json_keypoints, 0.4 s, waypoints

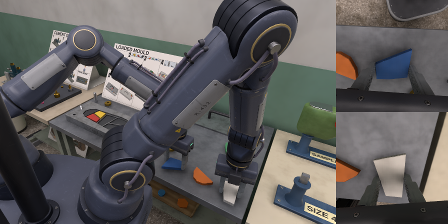R 237 -450 820, 0 0 -100, -8 -100 0, 44. L 304 -256 827, 0 0 -100, 32 95 0, 61. Base. Camera -252 -375 1391, 82 22 -53, 27 -96 1
{"right": {"points": [237.0, -450.7, 940.1, 239.3, -418.7, 820.1, 234.3, -482.1, 820.0]}, "left": {"points": [303.7, -256.5, 946.9, 317.1, -218.0, 827.0, 290.9, -294.5, 826.7]}, "base": [0.0, 0.0, 0.000]}

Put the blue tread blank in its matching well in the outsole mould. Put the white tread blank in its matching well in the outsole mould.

{"right": {"points": [237.0, -450.5, 940.2, 239.0, -423.6, 820.2, 234.7, -477.2, 820.1]}, "left": {"points": [304.5, -215.2, 980.9, 305.9, -179.6, 861.0, 303.5, -250.4, 860.9]}, "base": [-0.1, -0.1, 0.000]}
